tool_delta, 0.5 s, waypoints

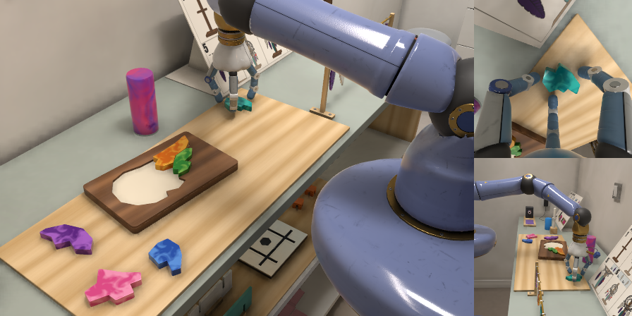R -9 609 1050, 0 100 0, 90 0 -43, 59, tips 0 -32 147, 45 26 147, -25 14 147. Base. Camera 640, 0 60 80, 100 0 0

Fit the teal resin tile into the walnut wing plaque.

R500500503500500500484t500508500i494496500m508495500
